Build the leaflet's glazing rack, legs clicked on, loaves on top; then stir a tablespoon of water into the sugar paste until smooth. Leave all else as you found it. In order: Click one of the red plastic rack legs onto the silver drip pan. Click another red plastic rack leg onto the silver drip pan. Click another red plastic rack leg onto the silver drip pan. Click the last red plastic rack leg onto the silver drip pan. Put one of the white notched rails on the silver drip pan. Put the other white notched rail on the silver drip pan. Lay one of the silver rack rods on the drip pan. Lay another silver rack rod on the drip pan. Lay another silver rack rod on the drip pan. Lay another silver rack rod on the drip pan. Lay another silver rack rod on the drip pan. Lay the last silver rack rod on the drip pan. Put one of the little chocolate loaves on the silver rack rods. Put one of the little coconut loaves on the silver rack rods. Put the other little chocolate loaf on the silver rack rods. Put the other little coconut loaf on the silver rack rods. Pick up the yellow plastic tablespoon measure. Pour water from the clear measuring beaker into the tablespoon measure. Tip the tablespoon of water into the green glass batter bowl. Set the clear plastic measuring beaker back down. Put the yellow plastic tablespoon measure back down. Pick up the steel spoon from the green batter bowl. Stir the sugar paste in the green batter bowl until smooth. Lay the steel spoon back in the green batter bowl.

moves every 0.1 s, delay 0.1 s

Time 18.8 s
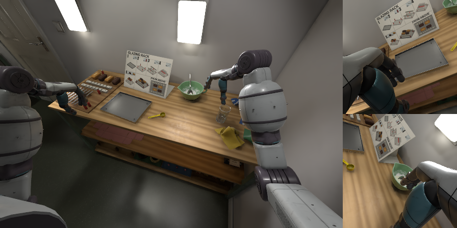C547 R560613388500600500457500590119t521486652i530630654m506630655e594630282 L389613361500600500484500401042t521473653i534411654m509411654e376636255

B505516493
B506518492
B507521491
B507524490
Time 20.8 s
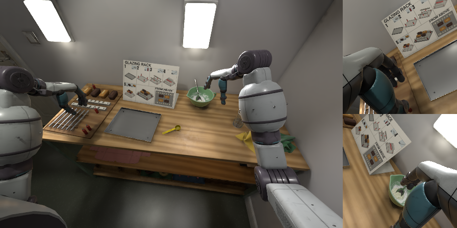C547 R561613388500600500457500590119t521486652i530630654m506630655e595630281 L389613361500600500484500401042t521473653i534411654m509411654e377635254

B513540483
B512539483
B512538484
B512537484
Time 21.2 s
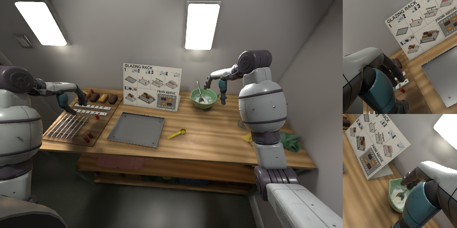C547 R561613388500600500457500590119t521486652i530630654m506630655e594630282 L389613361500600500484500401042t521473653i534411654m509411654e376635256

B511536485
B510534485
B510532486
B510530487
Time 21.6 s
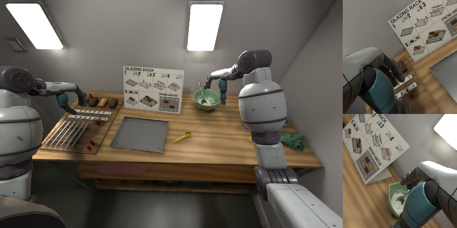C547 R561613388500600500457500590119t521486652i530630654m506630655e596630281 L389613361500600500484500401042t521473653i534411654m509411654e378635254

B509528488
B508526489
B507524490
B506521491
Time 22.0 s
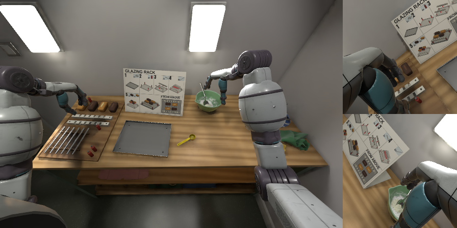C547 R561613388500600500457500590119t521486652i530630654m506630655e595630281 L389613361500600500484500401042t521473653i534411654m509411654e376635255

B505519492
B505516493
B504513495
B503510496
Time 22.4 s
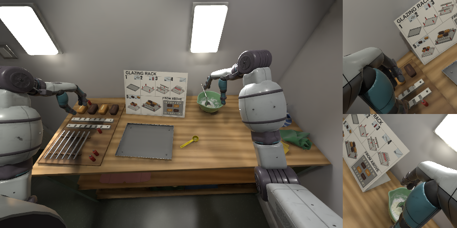C547 R561613388500600500457500590119t521486652i530630654m506630655e595630282 L389613361500600500484500401042t521473653i534411654m509411654e377635255

B502507497
B502504498
hold
hold
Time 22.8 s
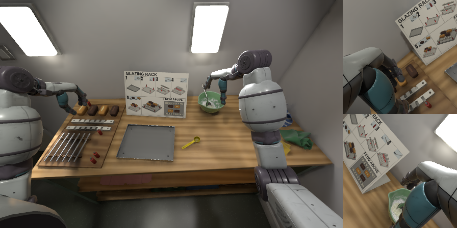C547 R561613388500600500457500590119t521486652i530630654m506630655e596630281 L389613361500600500484500401042t521473653i534411654m509411654e378635254

hold
hold
hold
hold
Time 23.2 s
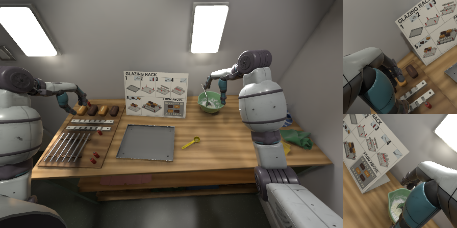C547 R561613388500600500457500590119t521486652i530630654m506630655e595630281 L389613361500600500484500401042t521473653i534411654m509411654e377636254

hold
hold
R500497500e503496500 L500497500e495496498
R500486500501500500500e514483498 L500488500501500500500e481480490
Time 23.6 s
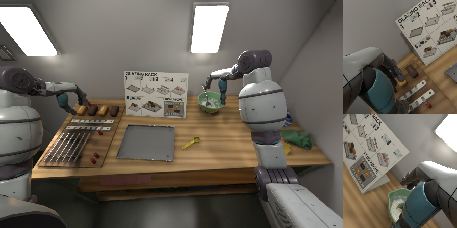C547 R560613388500600500457500590119t521486652i530630654m506630655e596629281 L389613361500600500484500401042t521473653i534411654m509411654e377635254

R500475501502500500500e522468495 L500479501502500500500e470463483
R501474500e523461492 L500478499e468456481
R501490498e519469488 L500489498e471461480
R500509498498500501500e515485489 L500504499498500500500e475471482
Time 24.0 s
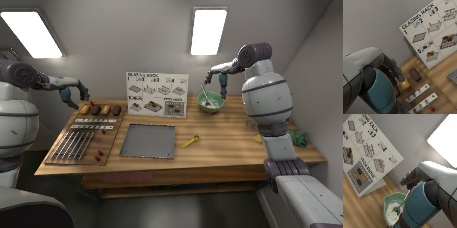C547 R562609395500600502457498590119t521486652i530630654m506630655e604624288 L390611368500600502484502401042t521473653i534411654m509411654e368629257

R500513500498500501500e509496494 L500508500e484484489
R500508501 L500506501499500499500
L500499501
hold
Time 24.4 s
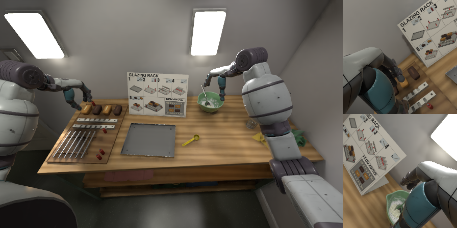C547 R562614396500600500457500590119t521486652i530630654m506630655e608622286 L390614369500600500484500401042t521473653i534411654m509411654e362622253

L499500500
L494505508500497500500
L488510520500494500500
L480518534500491500500
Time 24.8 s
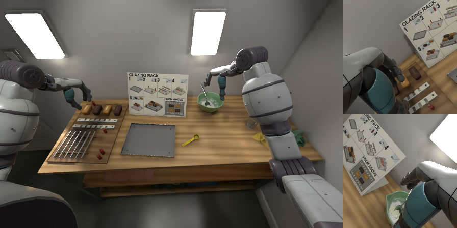C547 R562614397500600500457499590119t521486652i530630654m506630655e608622287 L388616373500600500488500401042t521473653i534411654m509411654e362622255

L474523545500488500500
L471527549501487500500
L471527549501487501500
L471528549501486501500
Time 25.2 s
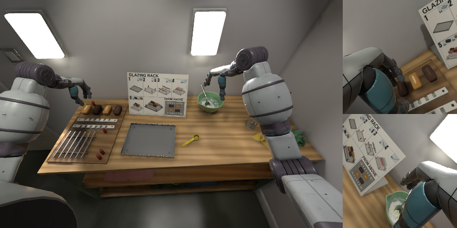C547 R562614396500600500457500590119t521486652i530630654m506630655e608622286 L376627392501600499505499400042t521473653i534411654m509411654e365621265

L471527550502486501500
L471527549502486501500
L471527549501486501500
L470527549501486501500
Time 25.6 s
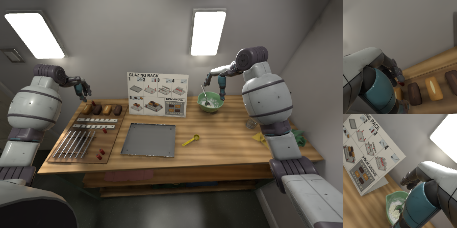C547 R562614396500600500457500590119t521486652i530630654m506630655e608622286 L364638412502600499525498403042t521473653i534411654m509411654e371620280

L470528548502487502500
L471531546502487502500
L474534541502488502500
L483534528502492502500
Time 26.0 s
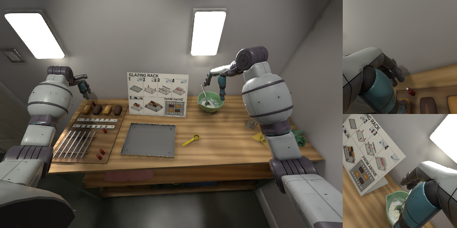C547 R562614396500600500457500590119t521486652i530630654m506630655e608622286 L353649429502600499540498408043t521473653i534411654m509411654e378616293

L492531513
L498522503
L500513500501499501500
L501505501
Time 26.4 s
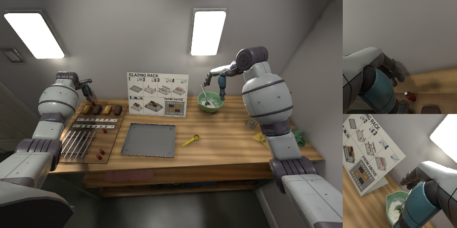C547 R562614396500600500457500590119t521486652i530630654m506630655e608622286 L350660435500600500545500411043t521473653i534410654m509411654e384616300

L501503501
hold
hold
L500506500t500499500i500501500m500501500
